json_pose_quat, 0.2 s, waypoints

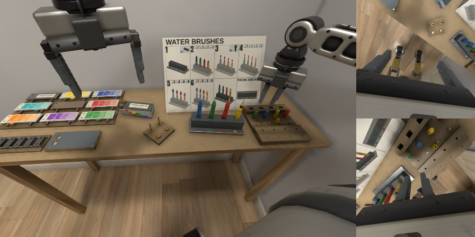R 354 -474 136, 0 0 -100, -82 -57 0, 24. L 403 -15 292, 0 0 -100, 0 -100 0, 110. Camera 114 -33 447, 65 -29 -71, -41 -91 0
{"right": {"position": [0.354, -0.474, 0.136], "rotation": [0.000, -0.885, 0.466, 0.001], "gripper": 0.024}, "left": {"position": [0.403, -0.015, 0.292], "rotation": [0.000, 1.000, 0.000, 0.000], "gripper": 0.110}}

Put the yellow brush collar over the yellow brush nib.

{"right": {"position": [0.345, -0.495, 0.119], "rotation": [0.000, -0.920, 0.391, 0.001]}, "left": {"position": [0.403, -0.016, 0.292]}}
